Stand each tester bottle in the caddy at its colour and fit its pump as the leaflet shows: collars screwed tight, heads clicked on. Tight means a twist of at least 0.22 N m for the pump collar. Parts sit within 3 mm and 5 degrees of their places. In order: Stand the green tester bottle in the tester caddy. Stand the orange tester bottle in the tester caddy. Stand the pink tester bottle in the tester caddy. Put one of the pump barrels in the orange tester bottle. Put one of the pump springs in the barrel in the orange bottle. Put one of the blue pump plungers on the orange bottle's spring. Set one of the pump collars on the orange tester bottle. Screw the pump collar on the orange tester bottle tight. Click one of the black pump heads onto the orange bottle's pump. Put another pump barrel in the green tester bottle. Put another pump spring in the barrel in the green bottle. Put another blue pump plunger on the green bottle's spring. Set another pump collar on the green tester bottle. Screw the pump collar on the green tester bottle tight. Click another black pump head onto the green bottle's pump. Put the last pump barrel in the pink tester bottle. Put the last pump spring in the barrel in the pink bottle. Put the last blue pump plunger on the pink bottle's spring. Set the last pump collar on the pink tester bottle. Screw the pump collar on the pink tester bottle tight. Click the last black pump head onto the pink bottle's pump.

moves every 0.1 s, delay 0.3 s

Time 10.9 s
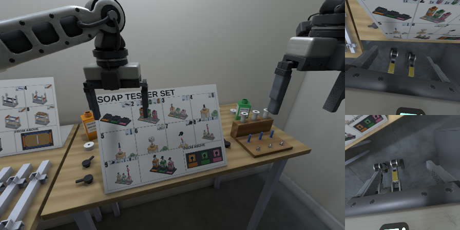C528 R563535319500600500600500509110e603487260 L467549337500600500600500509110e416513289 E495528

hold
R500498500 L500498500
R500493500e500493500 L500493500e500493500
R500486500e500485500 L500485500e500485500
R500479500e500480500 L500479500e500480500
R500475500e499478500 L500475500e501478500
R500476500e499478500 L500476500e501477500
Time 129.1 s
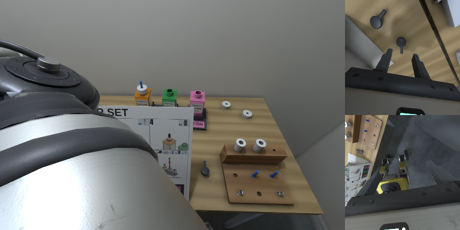C548 R572535234500600500562500422110e603501172 L390620316501600500431501573048e399500287 E552549

L501502500e500502503
Le500500500
hold
hold
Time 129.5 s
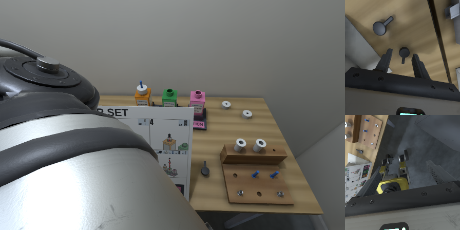C548 R572535234500600500562500422110e603501172 L389625314500600500427500568048e398503289 E552549

hold
L499502501
L499503502500501500500
L499503502
L499503502500501500500
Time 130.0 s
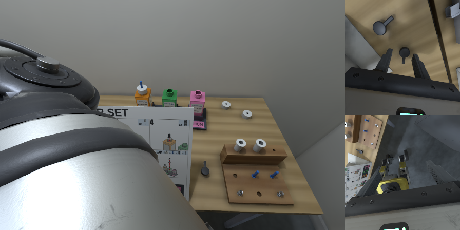C548 R572535234500600500562500422110e603501172 L389625314500600500427500568048e398503289 E552549

L499504502
L499504501500501499500
L499504501
L499505500
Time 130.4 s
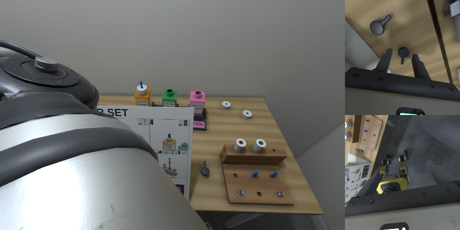C548 R572535234500600500562500422110e603501172 L389626315500600500428500569048e398504290 E552549

L501506500
L501505500
L500505500
L500505500
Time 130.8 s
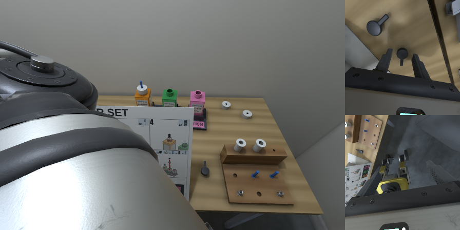C548 R572535234500600500562500422110e603501172 L389629315501600500429501570048e397507290 E552549

L500504500
hold
hold
L500500500500500500460
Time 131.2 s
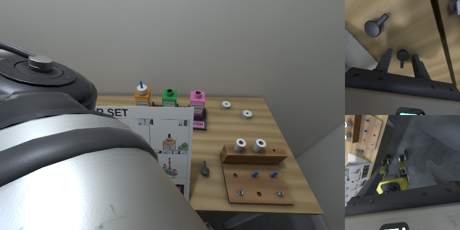C548 R572535234500600500562500422110e603501172 L389631315501600500429501570048e396509291 E552549

L500500500500500500460
L500500500500500500469
hold
hold
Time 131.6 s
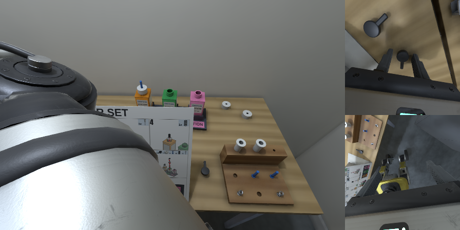C548 R572535234500600500562500422110e603501172 L389631315501600500429500570027e396509291 E552549

hold
L501490503500503501500
L504479508500508501500
L511476520499519500500
L518479533499529499500
L524483541500534499500
